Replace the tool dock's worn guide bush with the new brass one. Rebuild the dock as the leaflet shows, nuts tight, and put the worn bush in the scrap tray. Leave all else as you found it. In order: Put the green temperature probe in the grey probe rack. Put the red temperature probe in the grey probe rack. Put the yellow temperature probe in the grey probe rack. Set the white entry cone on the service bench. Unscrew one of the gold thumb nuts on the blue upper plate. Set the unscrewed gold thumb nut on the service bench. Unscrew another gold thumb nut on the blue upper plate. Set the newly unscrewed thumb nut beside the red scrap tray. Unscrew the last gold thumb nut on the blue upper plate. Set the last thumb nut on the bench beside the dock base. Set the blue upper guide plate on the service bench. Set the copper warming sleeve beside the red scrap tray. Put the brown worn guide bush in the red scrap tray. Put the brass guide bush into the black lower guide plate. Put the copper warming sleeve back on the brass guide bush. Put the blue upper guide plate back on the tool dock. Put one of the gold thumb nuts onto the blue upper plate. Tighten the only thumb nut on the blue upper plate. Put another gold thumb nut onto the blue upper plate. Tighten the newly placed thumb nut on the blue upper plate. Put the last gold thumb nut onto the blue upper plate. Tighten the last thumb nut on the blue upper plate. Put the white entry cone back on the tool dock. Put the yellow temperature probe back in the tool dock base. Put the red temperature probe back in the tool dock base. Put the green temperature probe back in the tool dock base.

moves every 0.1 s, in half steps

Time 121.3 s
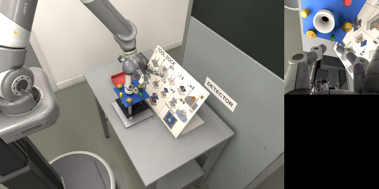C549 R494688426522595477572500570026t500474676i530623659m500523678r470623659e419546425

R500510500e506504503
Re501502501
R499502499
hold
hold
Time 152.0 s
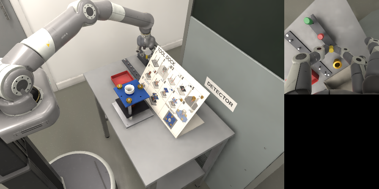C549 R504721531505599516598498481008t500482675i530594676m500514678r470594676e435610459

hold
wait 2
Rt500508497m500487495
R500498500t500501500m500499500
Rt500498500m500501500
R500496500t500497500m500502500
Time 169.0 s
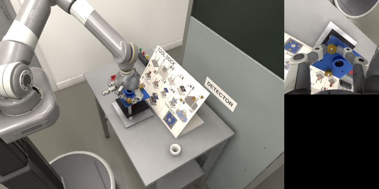C549 R480699418500600500411500545020t500477675i530623658m500520678r470626656e404587464

R500498497500454500500
R500498497500410500500e513456479
R500498497500394500500
R500498497500390500500
R500498497500390500500
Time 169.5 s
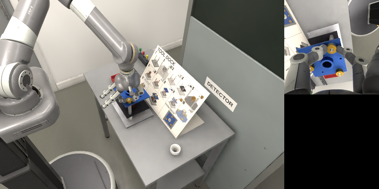C549 R480698418500600500404500471020t500477675i530623658m500521678r470626656e408576458

R501498499500390500500
R501498499500388500500
R501498499500386500500
R501498499501384499500
R503498497501384499500
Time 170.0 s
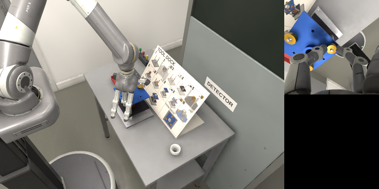C549 R480698418500600500470500404020t500477675i530623658m500521678r470626656e415561445

R503498497500384500500e523460451
R503498500500386500500
R503498500500386500500
R503498500500384500500
R503498500500384500500
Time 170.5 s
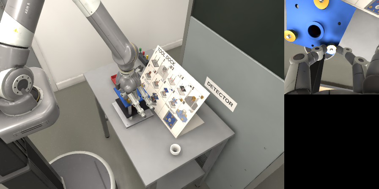C549 R480698417500600500580500440020t500476676i530623658m500520678r470626656e422551431

R501498501500386500500
R501498501501386501500
R501498501501384501500e521484455
R501498501500384500500
R501498501500384500500
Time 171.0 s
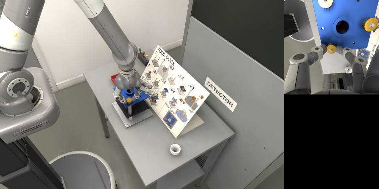C549 R481698418500600500589500546020t500476676i530623658m500520678r470626656e428545418

R501498501500384500500
R500498500501384501500
R499498501501386501500
R500498500500386500500
R500498500500386500500e515496469
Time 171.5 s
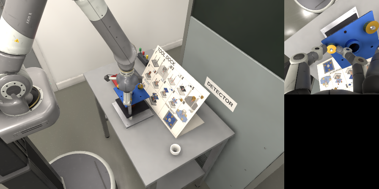C549 R481698418500600500498500600020t500477676i530623658m500520678r470626656e433543405

R500498500500384500500
R499500499500384500500
R499498499500386500500
R499498499500386500500
R500500497500386500500
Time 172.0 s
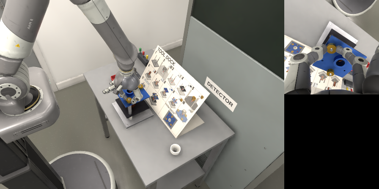C549 R480698418500600500409500542020t500477676i530623658m500520678r470626656e438542396

R501498499500416500500e509502478
R501498499500464500500
hold
hold
Rt500512496i500503498m500480492
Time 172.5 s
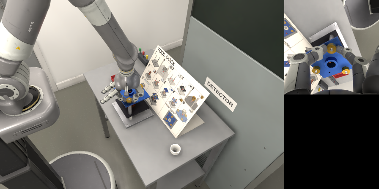C549 R480698418500600500400500504020t500477676i530623658m500520678r470626656e439543393

R501496499t500504499i500501499m500494498
Rt500499500i500499500m500501500
R501496499500510500500t500498500i500499501m500502500
R499490499499548501500t500496500i500498502m500502500
R500486500499590501500t500495500i500498503m500504500
